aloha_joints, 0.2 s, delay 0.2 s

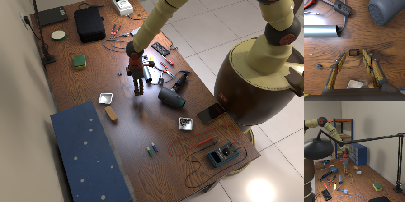R joints 26 35 34 79 0 31 -17, 576 -272 46, 0 -1 -100, 15 99 -1, 60. Torso joints 256. Camera 847 437 1020, -26 -50 -82, -90 44 1
[0.462, 0.617, 0.594, 1.387, -0.006, 0.533, -0.302, 0.45, 0.256]

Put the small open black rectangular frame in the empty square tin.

[0.461, 0.633, 0.599, 1.378, -0.006, 0.521, -0.301, 0.45, 0.256]
